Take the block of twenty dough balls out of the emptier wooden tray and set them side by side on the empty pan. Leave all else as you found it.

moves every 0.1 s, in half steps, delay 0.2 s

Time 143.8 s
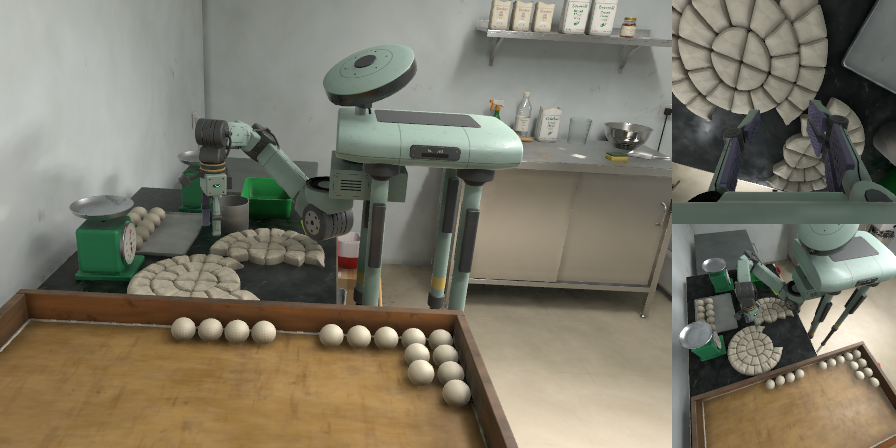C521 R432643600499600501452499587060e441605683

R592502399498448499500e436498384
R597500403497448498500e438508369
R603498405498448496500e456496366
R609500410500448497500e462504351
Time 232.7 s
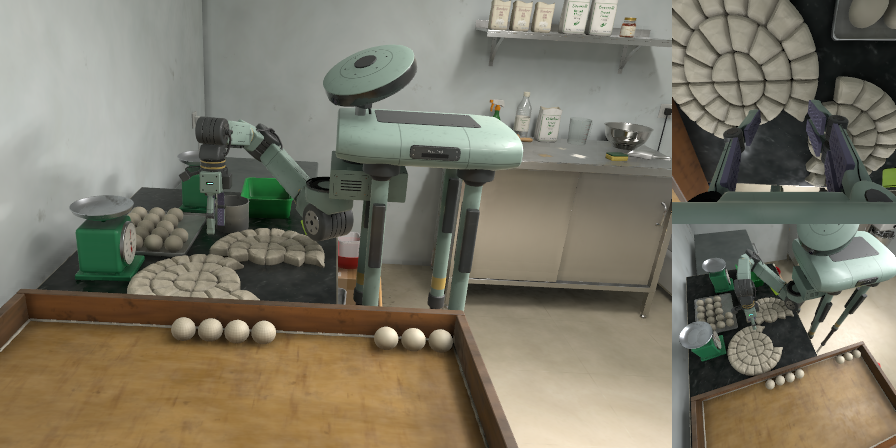C521 R432643601500600497489503599060e444606687

R571498416503446500504
R576500417501444498500e448490401
R579502420501444498500e438514385
R583502428501446498500e448514382
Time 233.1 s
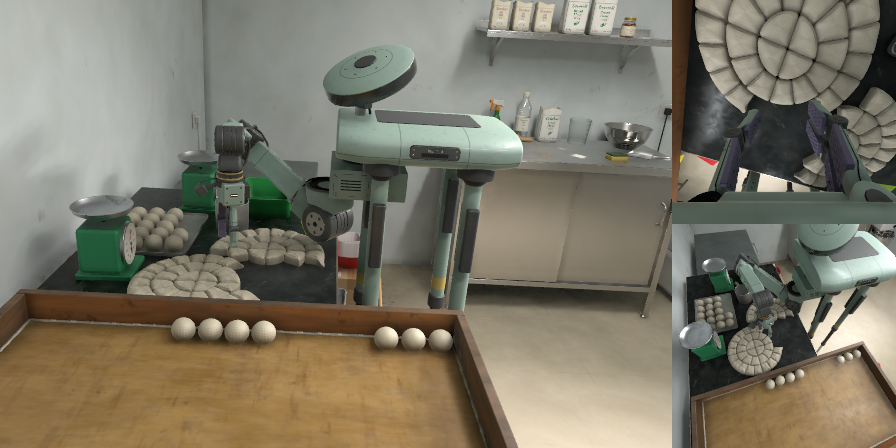C521 R446643583499600501451499587062e433601667

R590500431502444497500e466500382
R594500436504444498500e482490381
R593502441504446498500e480512367
R591502442504446495500e488516363
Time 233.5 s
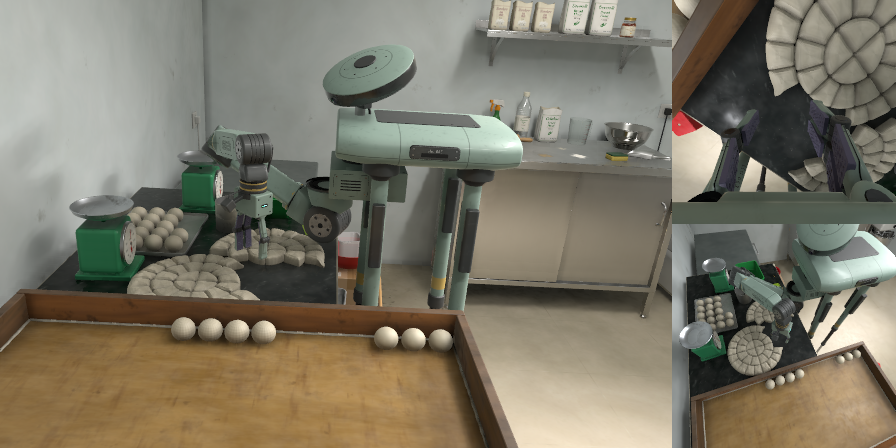C521 R464643568500600503421498561064e425601642

R590502444504446495500e505506371
R587502444505446497500
R587502444504446495500
R587500441504446495500
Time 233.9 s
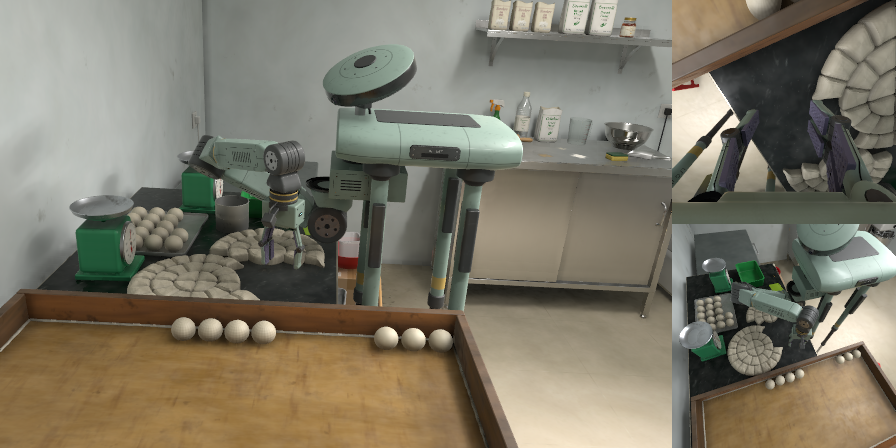C521 R483644556500600507403498525064e425602614

R591500442504446495500
R593500443505446494500
R593500443503446492500e559516393
R593500441502446491500
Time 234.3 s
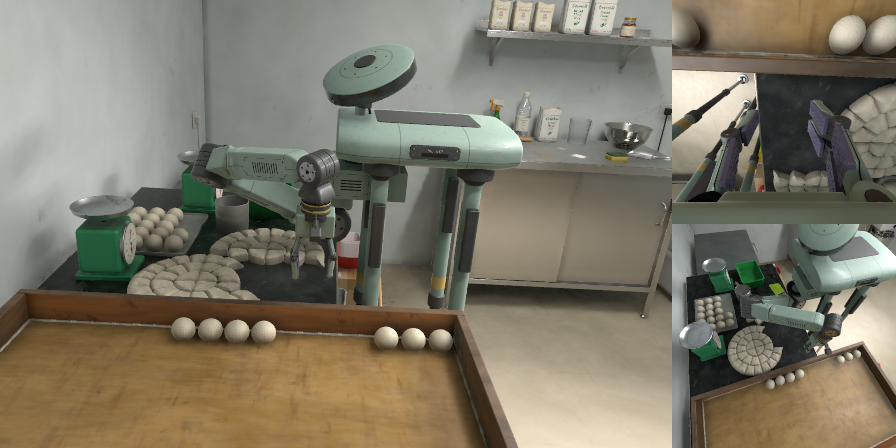C521 R502644543499599511401501486064e435602590

R592502438501450493500
R595510438499458494500
R593518441498470496500
R575526450498484496500
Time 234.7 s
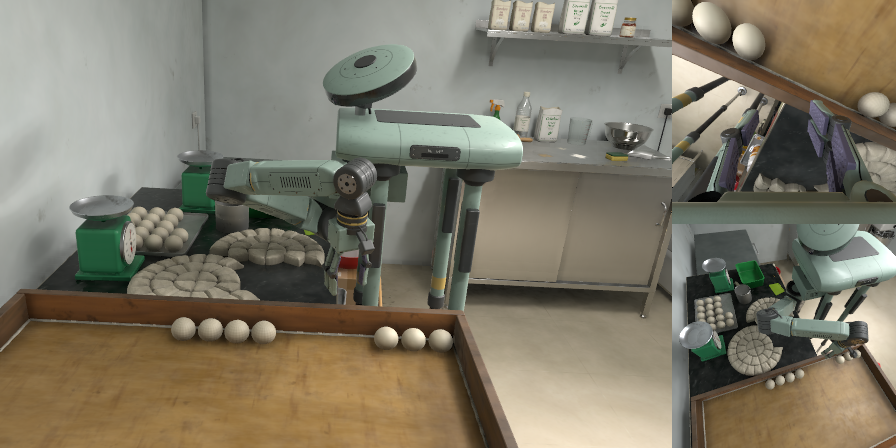C521 R521644531499599513413506451064e451605569

R557530461
R534530473
R520526485
R507518491
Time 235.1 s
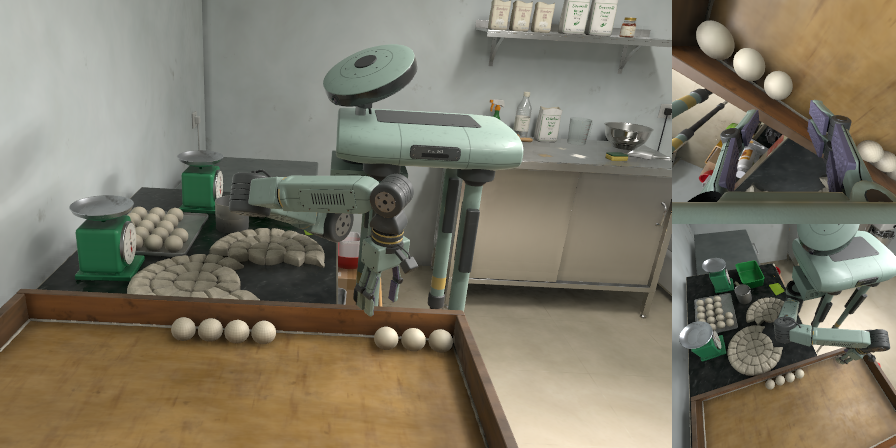C521 R536649521500599513419507441064e462608560

R502512497
hold
hold
hold
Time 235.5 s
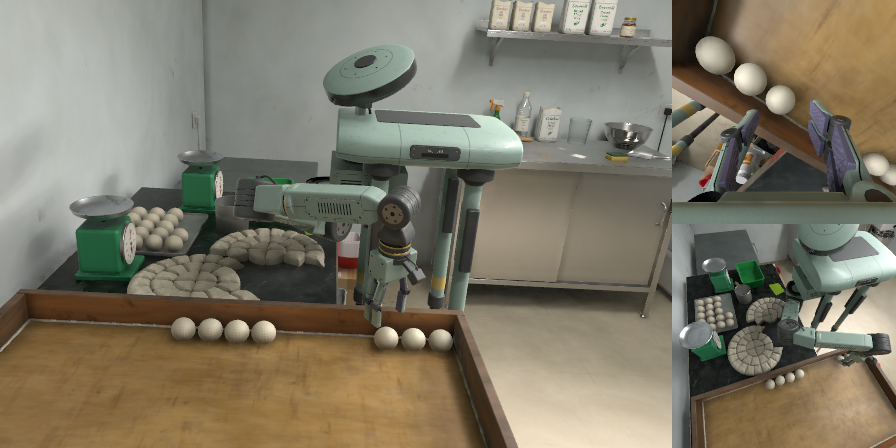C521 R538653520500599513419507442064e462609559

R498530503
R498560506
R498570506
R499556504
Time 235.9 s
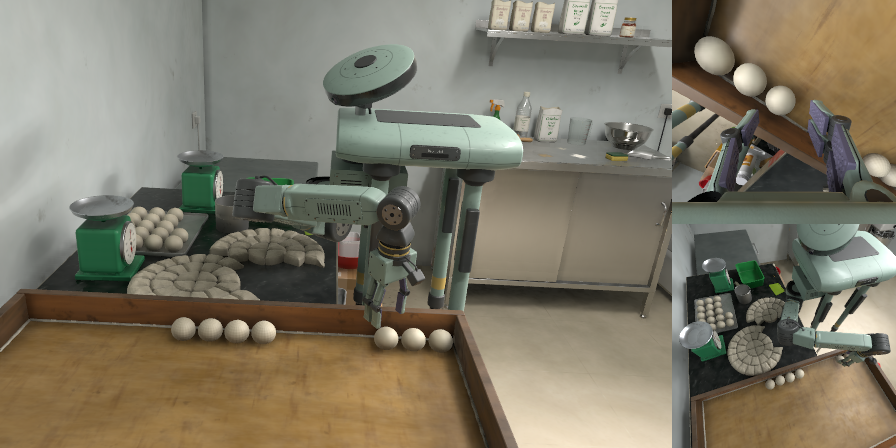C521 R538657520500599512419507442064e461611559

R487530494
R476514486
R485516493
R503524505500498500480
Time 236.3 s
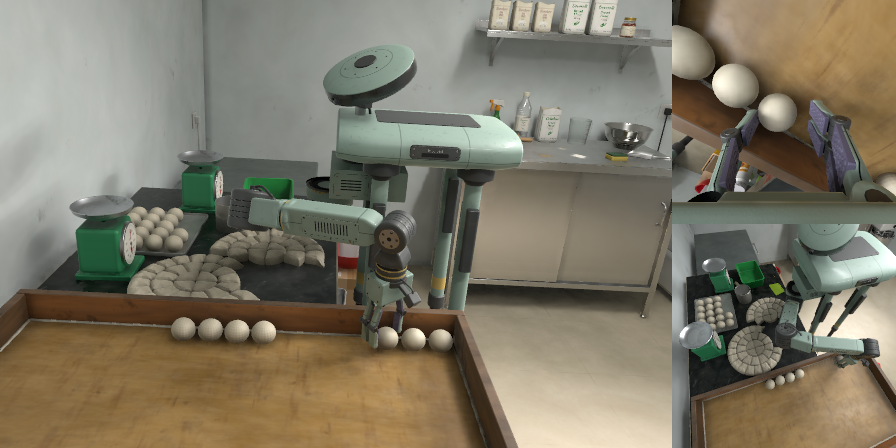C521 R536666520500599512419507442064e458615559

R510520510
R505508504
hold
hold
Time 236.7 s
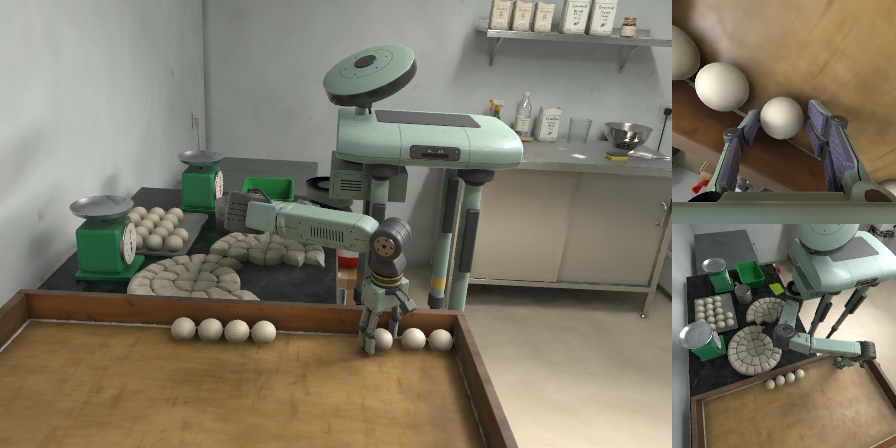C521 R536670521500599512419507441053e458616558

hold
hold
hold
hold
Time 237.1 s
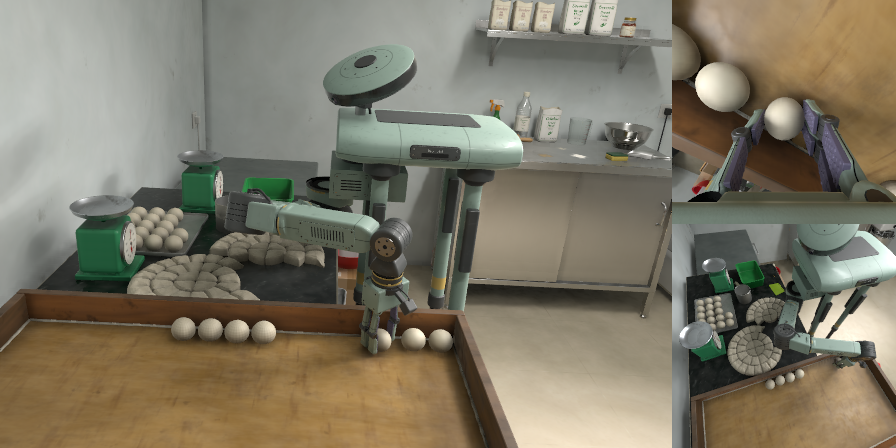C521 R536670521500599512419507441046e458616558

hold
hold
hold
hold
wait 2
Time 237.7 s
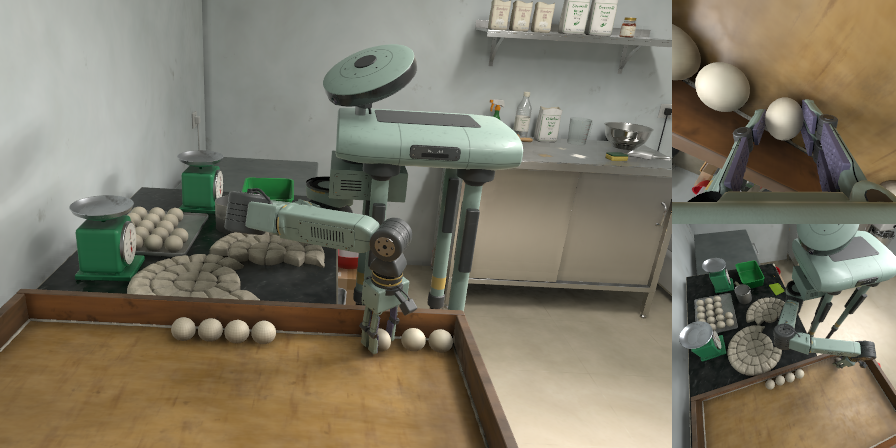C521 R536670521500599512419507441045e458616558

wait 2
R500470500
R499436502e506478505
R489404501
R473392502500502500500
R433402501500508500500
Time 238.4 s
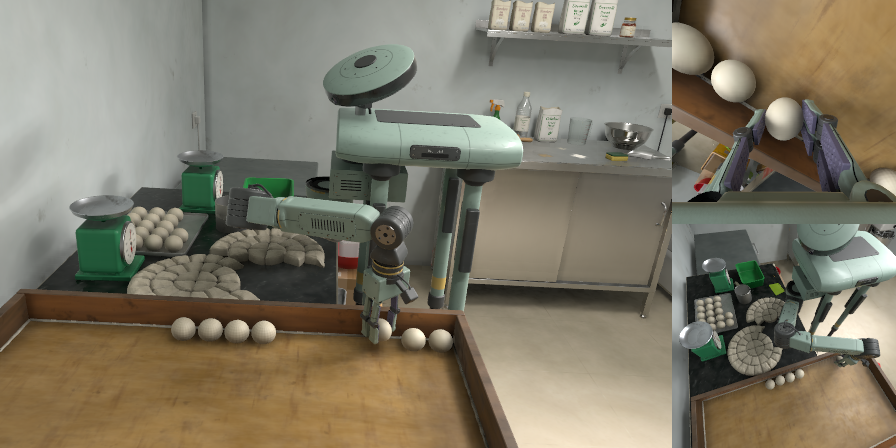C521 R535659521500599512419507441045e459612560

R396432499500516500500
R369462498500528500500
R366484501502542501500
R364496505502552501500
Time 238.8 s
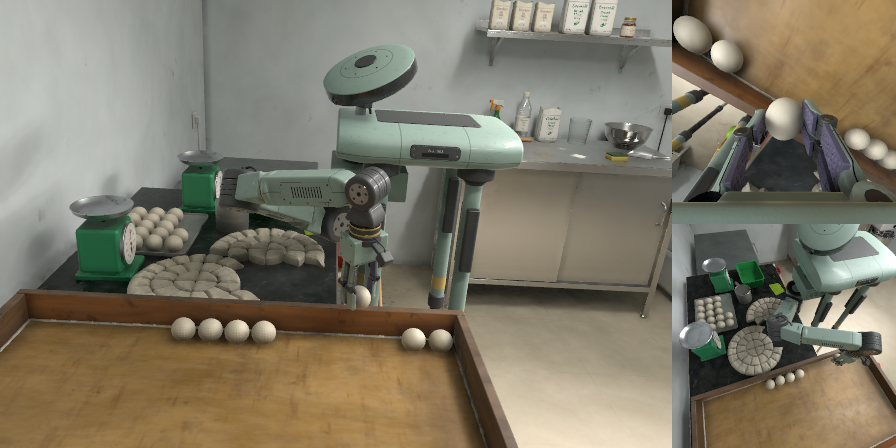C521 R516643521502599511413508451045e449606570

R366502511502556501500
R373502532502558501500e431506594
R383500555502558501500e434504606
R404498580500556500500e441498619
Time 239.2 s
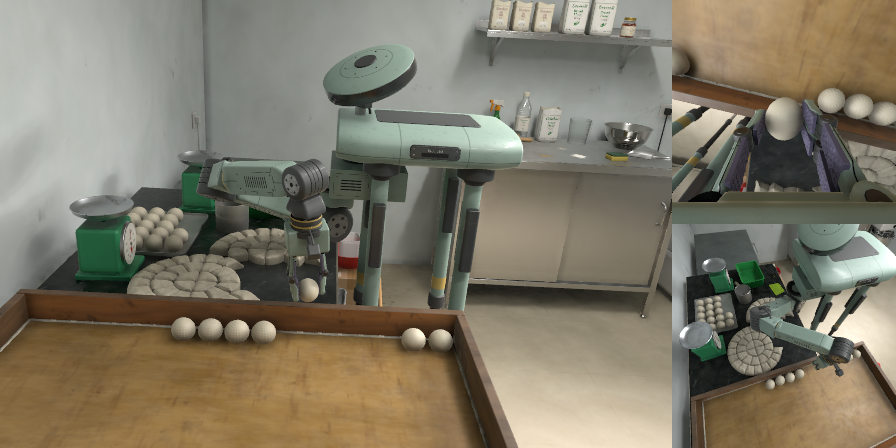C521 R489643524506599511401508488045e434607588

R421498593500556500500e451494630
R429502602502558501500e463496637
R433502608502558501500e474500643
R434502609502556501500e484506646
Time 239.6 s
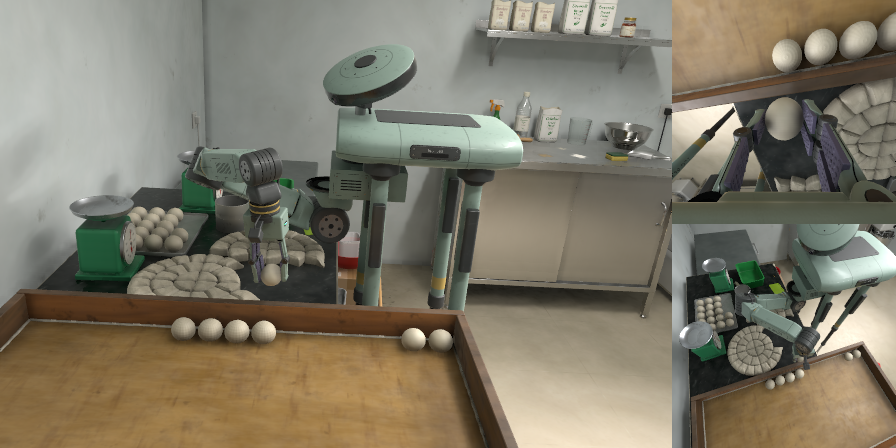C521 R471643543510599507405508529045e423606616

R433502610503556500500
R430502611503558500500
R431502606503556500500
R434502606503556500500
